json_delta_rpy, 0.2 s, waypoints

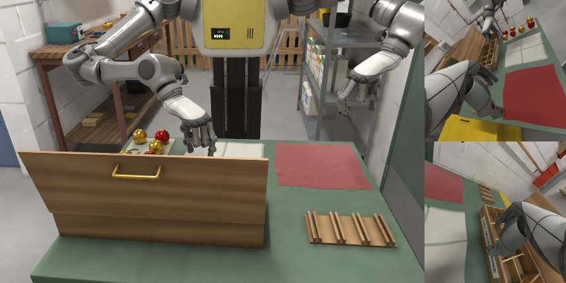R 615 -56 124, 8 9 -99, 58 81 12, 33, tips 13 17 134, 16 85 135, 7 47 80, -11 43 72. L 503 347 201, 0 -1 -100, -46 89 -1, 68, tips 12 -9 134, 26 -93 136, 7 -93 135, -11 -44 71. Base. Camera 1345 72 539, -88 -12 -47, -11 99 -3

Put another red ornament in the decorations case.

{"right": {"position": {"x": -39.5, "y": -28.4, "z": -1.5}, "rotation": {"roll": -1.1, "pitch": 0.9, "yaw": 5.0}, "grip": 0.33, "thumb": {"thumb_x": 0.0, "thumb_y": -1.5, "thumb_z": 0.0}, "index": {"index_x": 0.0, "index_y": 0.6, "index_z": 0.0}, "middle": {"middle_x": 0.0, "middle_y": 0.0, "middle_z": 0.1}, "ring": {"ring_x": 0.0, "ring_y": 0.0, "ring_z": -0.6}}, "left": {"position": {"x": 0.0, "y": 0.2, "z": 0.0}, "rotation": {"roll": 0.1, "pitch": 0.0, "yaw": 0.0}, "thumb": {"thumb_x": 0.1, "thumb_y": -0.4, "thumb_z": 0.0}, "index": {"index_x": 0.0, "index_y": 0.4, "index_z": 0.0}, "middle": {"middle_x": 0.0, "middle_y": 0.4, "middle_z": 0.0}, "ring": {"ring_x": 0.0, "ring_y": 0.0, "ring_z": 0.1}}, "base": {"forward": 0.1, "left": 0.1, "turn_left": 0.0}}
